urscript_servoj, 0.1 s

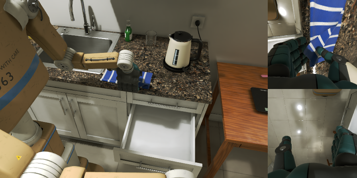R joints 51 12 51 14 -100 -84, 662 -241 1032, 0 0 -100, 0 100 0, 156, tips 0 -96 181, 43 93 184, 14 93 184, -14 93 184, -43 93 184. L joints 3 20 104 -5 -106 -91, 399 448 946, 0 41 -91, 0 91 41, 38, tips 0 32 180, 43 -32 183, 14 -32 183, -14 -32 183, -43 -32 183. Torso joints 719. Camera 595 -426 1784, -14 69 -71, 98 20 0
servoj([0.8891, 0.2180, 0.8882, 0.2497, -1.7502, -1.4590]) # right
rq_move(0) # right
set_thumb([0.000, -0.096, 0.181]) # right
set_index([0.043, 0.093, 0.184]) # right
set_middle([0.014, 0.093, 0.184]) # right
set_ring([-0.014, 0.093, 0.184]) # right
set_little([-0.043, 0.093, 0.184]) # right
servoj([0.0515, 0.3414, 1.8108, -0.0823, -1.8545, -1.5936]) # left
rq_move(193) # left
set_thumb([0.000, 0.032, 0.180]) # left
set_index([0.043, -0.032, 0.183]) # left
set_middle([0.014, -0.032, 0.183]) # left
set_ring([-0.014, -0.032, 0.183]) # left
set_little([-0.043, -0.032, 0.183]) # left
set_torso([0.719])

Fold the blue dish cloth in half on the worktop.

servoj([0.0510, 0.3347, 1.8098, -0.0891, -1.8533, -1.5953]) # left
rq_move(202) # left
set_thumb([0.000, 0.030, 0.180]) # left
set_index([0.043, -0.027, 0.183]) # left
set_middle([0.014, -0.027, 0.183]) # left
set_ring([-0.014, -0.027, 0.183]) # left
set_little([-0.043, -0.027, 0.183]) # left
